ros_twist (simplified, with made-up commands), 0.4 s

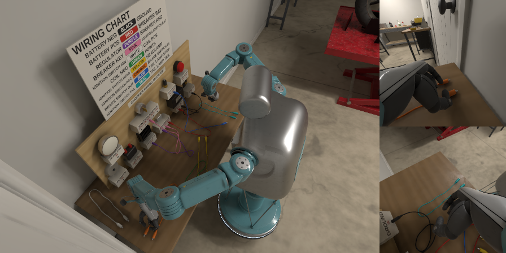R 472 -221 950, 65 -11 -75, -72 -40 -57, 12, tips 18 28 106, 18 66 108, 7 44 74. L 383 575 830, -4 57 -82, 100 7 0, 9, tips 18 -29 107, 18 -65 108, 7 -43 74. Base. Camera 15 678 1927, 35 -52 -78, -87 -49 -6

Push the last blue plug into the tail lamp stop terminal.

right_twist: {linear: {x: -0.032, y: -0.016, z: -0.034}, angular: {x: -0.15, y: 0.27, z: -0.55}}
right_gripper: {position: 0.012}
right_thumb: {thumb_x: 0.000, thumb_y: 0.000, thumb_z: 0.000}
right_index: {index_x: 0.000, index_y: 0.000, index_z: 0.000}
right_middle: {middle_x: 0.000, middle_y: 0.000, middle_z: 0.000}
left_twist: {linear: {x: 0.000, y: 0.000, z: 0.000}, angular: {x: 0.00, y: 0.00, z: 0.00}}
left_gripper: {position: 0.010}
left_thumb: {thumb_x: 0.000, thumb_y: 0.000, thumb_z: 0.000}
left_index: {index_x: 0.000, index_y: 0.000, index_z: 0.000}
left_middle: {middle_x: 0.000, middle_y: 0.000, middle_z: 0.000}
cmd_vel: {linear: {x: 0.000, y: 0.000}, angular: {z: 0.000}}
